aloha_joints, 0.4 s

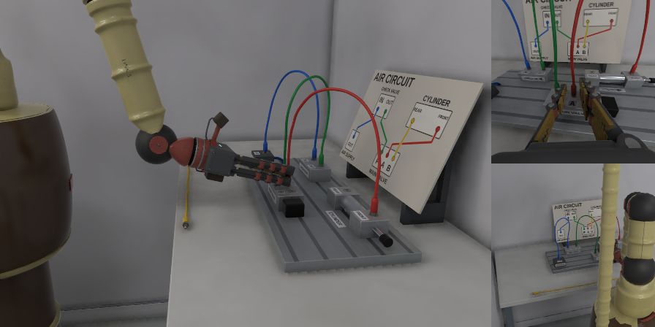R joints 33 14 84 66 -34 -58 -171, 658 -248 867, 95 -5 -30, -4 -100 2, 28. Torso joints 257. Camera 322 -1012 1138, 30 91 -29, 95 -32 0
[0.575, 0.238, 1.460, 1.148, -0.597, -1.019, -2.992, 0.21, 0.257]

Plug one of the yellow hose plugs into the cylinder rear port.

[0.618, 0.052, 1.484, 1.368, -0.572, -1.023, -2.847, 0.21, 0.258]
